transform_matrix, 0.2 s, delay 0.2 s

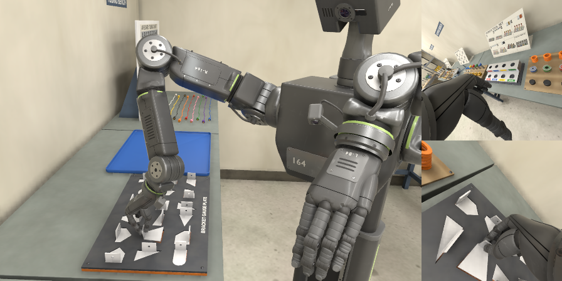R 355 -379 37, -17 7 -98, 57 -81 -15, 0, tips 13 32 104, 20 43 105, 6 44 105, -8 36 47, -19 35 42. L 459 116 324, 0 0 -100, -100 0 0, 81, tips 13 10 103, 18 -89 104, 3 -90 105, -11 -90 102, -24 -88 86. Base. Camera 797 218 571, -72 -60 -35, -65 76 4
right matrix: 0.807 0.566 -0.167 0.355 0.582 -0.810 0.068 -0.379 -0.097 -0.152 -0.984 0.037; gripper: 0.000; thumb: 0.013 0.032 0.104; index: 0.020 0.043 0.105; middle: 0.006 0.044 0.105; ring: -0.008 0.036 0.047; little: -0.019 0.035 0.042
left matrix: 0.003 -1.000 -0.002 0.459 -1.000 -0.003 -0.001 0.116 0.001 0.002 -1.000 0.324; gripper: 0.081; thumb: 0.013 0.010 0.103; index: 0.018 -0.089 0.104; middle: 0.003 -0.090 0.105; ring: -0.011 -0.090 0.102; little: -0.024 -0.088 0.086
base: 0.000 0.000 0.000

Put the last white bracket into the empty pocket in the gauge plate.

right matrix: 0.813 0.580 -0.048 0.351 0.582 -0.811 0.060 -0.378 -0.005 -0.077 -0.997 0.034; gripper: 0.001; thumb: 0.015 0.045 0.100; index: 0.018 0.036 0.102; middle: 0.005 0.038 0.102; ring: -0.008 0.036 0.046; little: -0.018 0.035 0.042
left matrix: 0.003 -1.000 -0.001 0.459 -1.000 -0.003 0.000 0.116 0.000 0.001 -1.000 0.324
